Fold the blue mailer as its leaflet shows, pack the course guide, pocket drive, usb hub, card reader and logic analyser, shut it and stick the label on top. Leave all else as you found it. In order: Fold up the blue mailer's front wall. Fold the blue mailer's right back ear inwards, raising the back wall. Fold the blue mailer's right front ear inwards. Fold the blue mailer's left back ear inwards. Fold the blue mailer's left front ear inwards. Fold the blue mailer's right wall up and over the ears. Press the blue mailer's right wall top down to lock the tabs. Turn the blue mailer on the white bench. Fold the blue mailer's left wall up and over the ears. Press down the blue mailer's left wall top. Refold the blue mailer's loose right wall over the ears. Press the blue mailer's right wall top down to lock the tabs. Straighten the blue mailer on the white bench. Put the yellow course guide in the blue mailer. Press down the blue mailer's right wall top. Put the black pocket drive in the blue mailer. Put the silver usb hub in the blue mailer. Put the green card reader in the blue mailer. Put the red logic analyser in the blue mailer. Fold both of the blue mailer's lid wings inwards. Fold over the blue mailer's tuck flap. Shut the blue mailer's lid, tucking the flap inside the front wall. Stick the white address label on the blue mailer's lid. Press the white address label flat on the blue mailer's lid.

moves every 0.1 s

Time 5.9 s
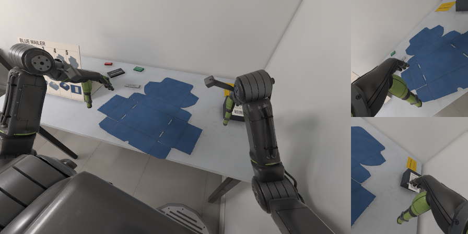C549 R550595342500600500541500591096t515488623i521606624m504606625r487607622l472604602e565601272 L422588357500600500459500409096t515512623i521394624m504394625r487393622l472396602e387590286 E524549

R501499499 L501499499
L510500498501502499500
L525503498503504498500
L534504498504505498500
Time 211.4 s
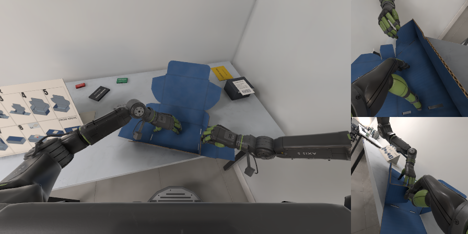C554 R530636316448582525426443535000t515557618i522545623m505550625r487551621l473553609e622558276 L487649335505599514400504508096t515517620i521399625m504394625r487393622l472396602e404598286 E500555

R510501494499502500500t505523484i497485492m500490494
R509501494498503499500
R508501493498504499500t506522485
R508501492498505499500
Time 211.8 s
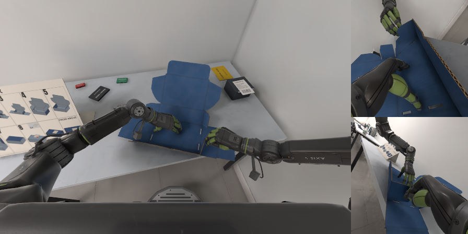C554 R535637313450583525428444540000t516557618i522545623m506549624r487551622l473553609e624557272 L487649335505599514400504508096t515517620i521399625m504394625r487393622l472396602e403598286 E500555

R507501491498506499500
R507501490498506499500
R507501489497506499500
R507499491497504498500
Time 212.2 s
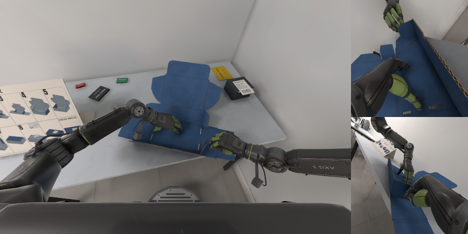C554 R538637309454585526431447549000t516557618i522545623m506549624r487551622l473553609e627557266 L487649335505599514400504508096t515517620i521399625m504394625r487393622l472396602e403598286 E500555

R506491498499500496500
R506485505501496495500
R505483509501494494500e502482499 Li502509502
R500482511499494491500
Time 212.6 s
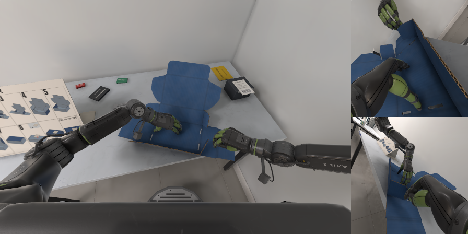C554 R541632311459588524424453544000t516557618i522545623m506549624r487551622l473553609e628553262 L487649335505599514400504508096t515517620i521399625m504394625r487393622l472396602e403599286 E500555

R493479514498495487500
R492484510497497489500
R495492503
hold
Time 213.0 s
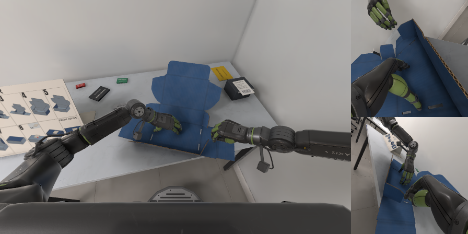C554 R539627314469593520417463543000t516557618i522545623m506549624r487551622l473553609e628550263 L487650335505599514400504508096t515517620i521399625m504394625r487393622l472396602e404598286 E500555

hold
R495495502500498497500e500508498 L494494499t500495502m500503500r500503500l500502501e502502501
R492490506499498493500t503512493i498493497m499497498r499508502l498507502e501515496 L490480500498498504500t500483504i500515501m500513501r500512500l500509505e493492506
R492487506498498491500t499476508i500521506m499521505r498530505l496527502e499513500 L485477504495492503500t500483503i499509499m500513500l500508504
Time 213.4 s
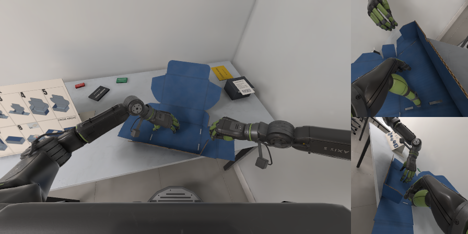C554 R537624315475595518414469541000t515557618i522546624m505550624r487556623l471558611e628552262 L484644335502599512400501505084t515507623i521412627m504402625r487401622l472401605e402597286 E500555

R493487507498498492500t497448508i501550504m500550503r499543502l498540497e498509505 L480484507493488502500t500486502i499504498m500512500r500511500l500507503
R489491505499497494500t498438507i500551501m499554501r500541498l501535494e496517507 L484492506494490500500i500506499m500512500r500511500l500508503
R488497505499498495500t502441503i500544497r502525496e495527505 L489496504495493500500i500511499m500512500r500511500l500512502
R488499504500499495500t502471496i498521495m499514497r502513497l502513494e493533504 L492497502496495500500t500498498i500512500m500512500r500511500l500517502
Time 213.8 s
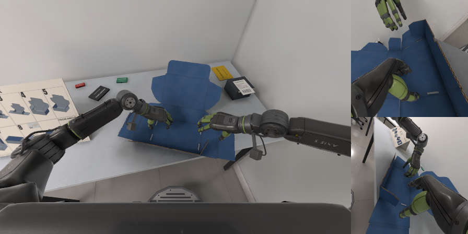C554 R534622318483597515410479539090t514496625i523597627m504604626r487603623l471598606e627560264 L479641337500600503400500492061t515496625i521422625m504418625r487415622l473415609e399594286 E500555

R489499506500500496500e491534503 L492496502497495500500t500491499i500505500m500512500r500511500l500513500
R489499505500500496500e489534504 L492497502497495500500t500488500i500504500m500505500r500510500l500504500
R488498505500500496500e488532506 L492496503497495500500t500488500m500504500r500505500l500502500
R480500509500498494500e477543515 L487496505495492500500t500498500r500503500
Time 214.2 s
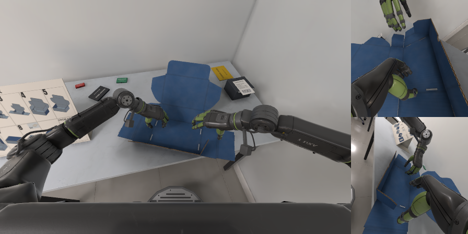C554 R529622320489598514409485538096t515488623i521602625m504606626r488606622l472604602e622574266 L475640338500600498401500484041t515483624i521427625m504426625r487425622l472424609e398593286 E500555

R471501514500497491500e461553527 L481493508492488500500t501483497i500511498m500507498l500502500
R464503516499498489500e450550534 L478493510490486499500t500496500i500501500m500501500
R463506515499498489500e448539534 L478494511490485499500t501487498i500505499m500503499
R467512512500498492500e453532522 L478495512491485498500t500504501i500495501m500498501
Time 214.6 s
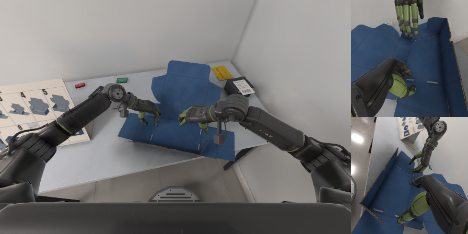C554 R515625327503599513406499535096t515488623i521602625m504606626r488606622l472605602e604594278 L466637342503599484407497464026t516473623i521432624m504430624r487427622l473425609e395590285 E500555

R472522508e460533505 L480498512492485496500
R482530503e470533489 L481499511492485495500m500498501
R493535500e478530478 L482500511492485495500
R499538499 L482499512492484496500
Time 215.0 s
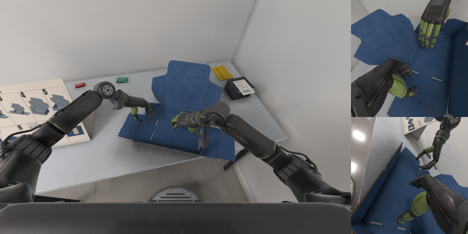C554 R509638329505599512406500535096t515488623i521602625m504606626r488606622l472605602e590607276 L459637347515595474417498444035t515478624i521428625m504428625r487427622l473425609e393590283 E500555

R500539499 L482499513492484496500
R500530499 L481499513492485495500
R501518499 L481500513492485495500
R501510499 L483500513492484495500
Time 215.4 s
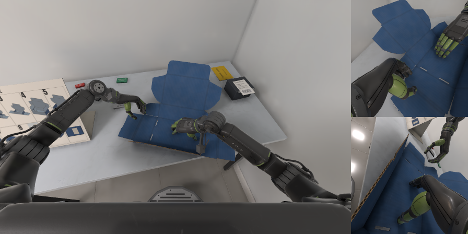C554 R508649329504599514406499534096t515488623i521602626m504605625r488606622l472605602e588611271 L451637353529590468432495427035t515478624i521428625m504428625r487427622l473425609e392589283 E500555

R502510499i500505498 L486501513492484495500
R502511499i500506498m500502500 L489504514494485494500
L492506516495485493500
Ri501507497 L494507517495484493500
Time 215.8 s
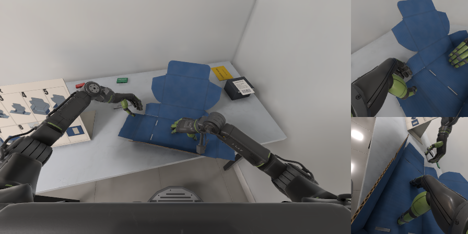C554 R508649330503599515406498534096t514487622i521605624m504605625r488606622l472605602e588612271 L447639359543584467448494415035t515478624i521428625m504428625r487427622l473425609e393591283 E500555

Rt501502501m500503501 L495506517496484493500
Ri501503499m500504501 L495506517496484493500
L495506516496484493500
Rt501503501m500505501 L508507514497488495500
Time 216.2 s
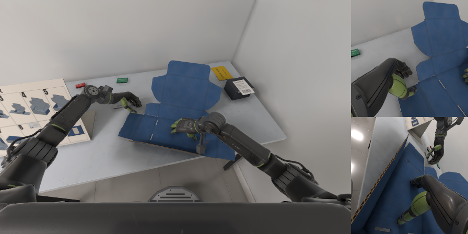C554 R508649330503599515406497534096t515486623i522609623m504604625r488606622l472605602e588612270 L446642367560576475471492405035t515478624i521428625m504428625r487427622l473425609e396593284 E500555

Ri500499500 L524507512
Rt502503501i499497501m500506501 L525504508500499499500
L512502504
Rt502503501
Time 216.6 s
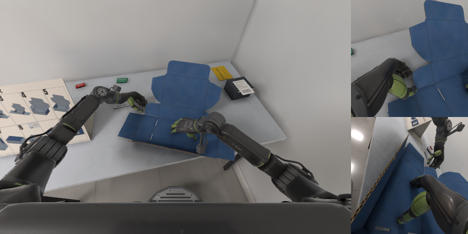C554 R508649330503599515406497534096t515487623i521606624m504605625r488606622l472605602e588611270 L453643370562575476473492404035t515478624i521428625m504428625r487427622l473425609e400595286 E500555

Rm500506500
Rt501503501m500507500
Rt501504501
hold
Rm500508500 L501500500
Rt502504501
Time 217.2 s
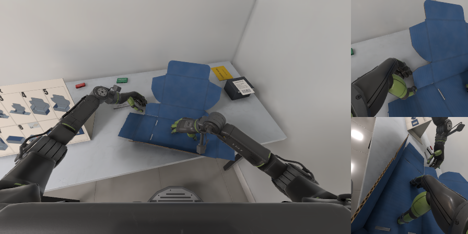C554 R508649330503599515406497534096t515487623i521606624m504605625r488606622l472605602e588611270 L453643370562575476473492404035t515478624i521428625m504428625r487427622l473425609e400595286 E500555

hold
L500500501
Rt502505501
Rt502506501
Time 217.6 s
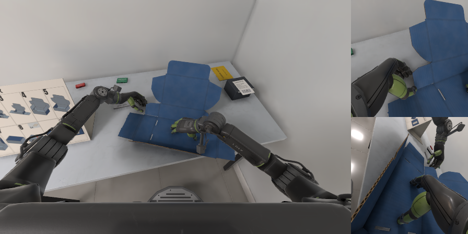C554 R508649330503599515406498534096t515487622i521606624m504609625r488606622l472605602e588611271 L453644370562575476473492404035t515478624i521428625m504428625r487427622l473425609e401595286 E500555

Rm500504500
Rt501505501m500503500 L500500500
Rt501504501m500501500
hold
Rm500501500
Ri501499500m500500501
hold
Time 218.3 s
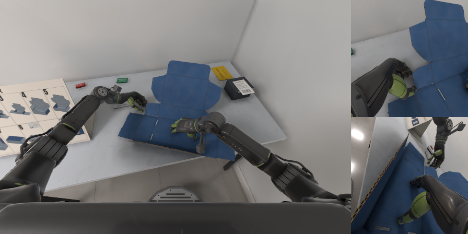C554 R508649330504599515406498534096t515487622i521606624m504609625r488606622l472605602e588611271 L453644370562575476473492404035t515478624i521428625m504428625r487427622l473425609e401595286 E500555

Rm500499501
hold
Rm500499501
Rm500498501
Ri500499500
Ri500498501
Ri500496502m500497502
Ri500494502 L503500502
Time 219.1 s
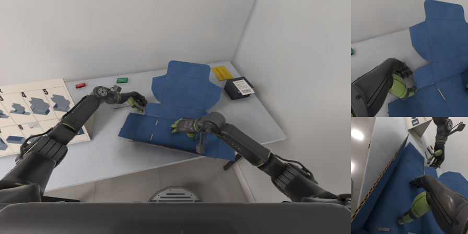C554 R508649330503599515406498534096t515487622i521604625m504608625r488606622l472605602e588611271 L453644370562575476473492404035t515478624i521428625m504428625r487427622l473425609e401595286 E500555

Rm500496502 L508501502
Ri500495501 L516501499
Ri500495501 L520500494
Rm500496501 L514496490e493499495
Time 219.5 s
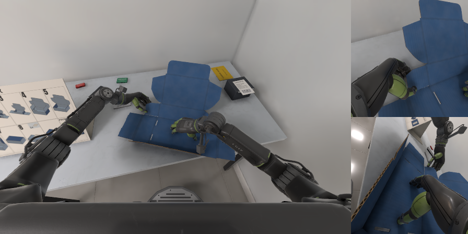C554 R508649330503599515406498534096t515487622i521603625m504608625r488606622l472605602e588611270 L460644369562575476473492404035t515478624i521428625m504428625r487427622l473425609e402597286 E500555

Ri500494502 L505491488
Rt501505501i500493502 L499487489
Ri500492502 L497487489
L498486489
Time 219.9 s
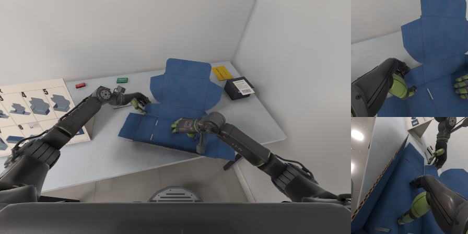C554 R508649330503599515406498534096t515487622i521602625m504607625r488606622l472605602e588611271 L460639364562575476473492404036t515478624i521427625m504428625r487427622l473425609e397595283 E500555

Ri500492502m501495502 L500486488
Ri500491502m501495501 L502486487
L505486487
Ri500491502 L508487488
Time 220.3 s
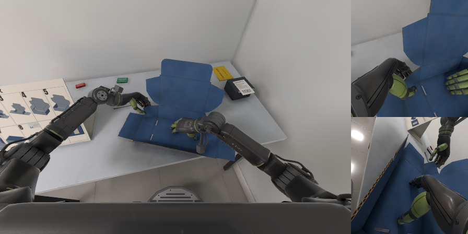C554 R508649330503599515406497534096t515487622i521601625m504606625r488606622l472605602e588611271 L461634359562575477473492404036t515478624i521427625m504428625r487427622l473425609e392593279 E500555

L511489489i501502500
Ri500491502 L514491489
Ri500490502 L515492489
L517494489i500502500
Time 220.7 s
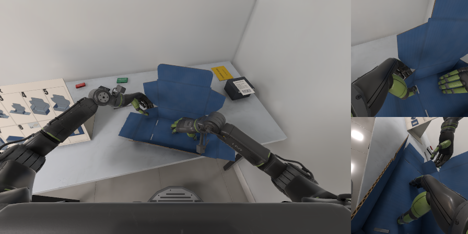C554 R508649330503599515406497534096t515487622i520600626m504605626r488606622l472605602e589611270 L465630355562575477474492404037t515479624i521427626m504427626r487427622l473425609e390592278 E500555

L522494490
R503511496 L524495491500501500500
Ri503495501m500502499 L525496492
Rt499503500i503498501m500504499 L524497494m501504499
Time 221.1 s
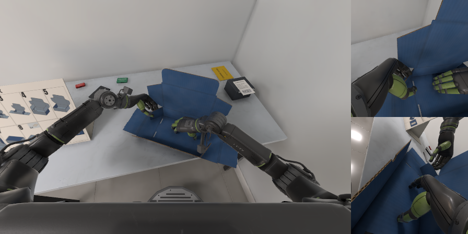C554 R509648330501599515406496535090t516491623i517587627m504603626r488606622l472605602e589611270 L472630352562575477475491404037t515479624i519428625m504425626r487427622l473425609e391593278 E500555

Ri504502501 L523497495
Rt499501500i504506500 L521499496m501505498
Rt500497500i505513498 L520502497i503502499m500505498
Rt500496500i506516497 L514505501i501500500m500504499
